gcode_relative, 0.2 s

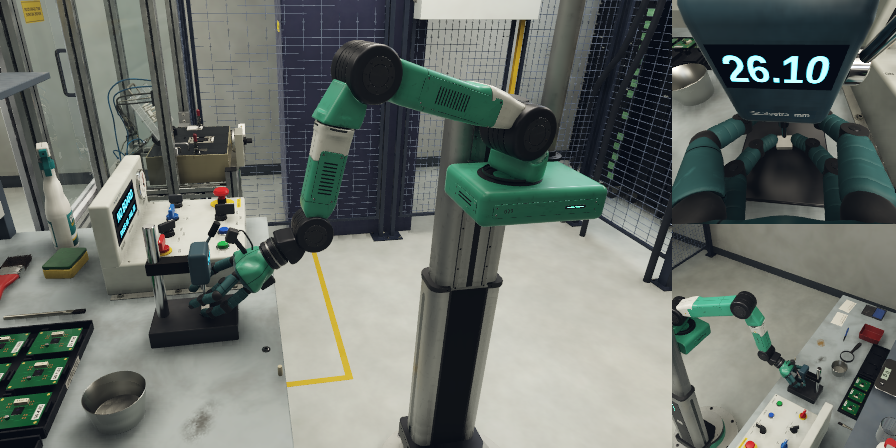R 191 -675 63, 7 -86 -50, -100 -8 0, 38, tips 18 -31 147, 18 23 146, -18 16 148, -18 -16 148. Camera 1003 -563 594, -89 16 -43, 17 98 1

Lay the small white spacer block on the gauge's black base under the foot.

G91 G1 X0.0 Y-0.3 Z1.3 A0.0 B0.0 C0.0 S40.2
M100 (thumb) 0.0 -1.3 0.0
M100 (index) 0.0 -0.8 -0.3
M100 (middle) 0.0 11.2 3.5
M100 (ring) 0.0 -11.2 3.5
